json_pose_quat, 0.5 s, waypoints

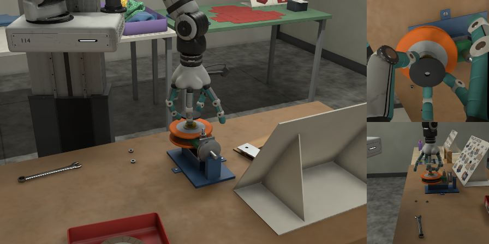R 334 435 137, 0 0 -100, 75 -67 0, 51, tips 0 -35 146, 89 -29 145, 20 26 147, -20 26 146, -89 -29 145. Camera 1439 381 664, -89 3 -45, 3 100 1
{"arm": {"position": [0.334, 0.435, 0.137], "rotation": [0.001, 0.913, 0.409, 0.002], "gripper": 0.051, "thumb": [0.000, -0.035, 0.146], "index": [0.089, -0.029, 0.145], "middle": [0.020, 0.026, 0.147], "ring": [-0.020, 0.026, 0.146], "little": [-0.089, -0.029, 0.145]}}

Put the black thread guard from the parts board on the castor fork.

{"arm": {"position": [0.334, 0.436, 0.136], "rotation": [0.001, 0.913, 0.409, 0.001], "gripper": 0.036, "thumb": [0.000, -0.024, 0.143], "middle": [0.015, 0.018, 0.143], "ring": [-0.014, 0.019, 0.143]}}
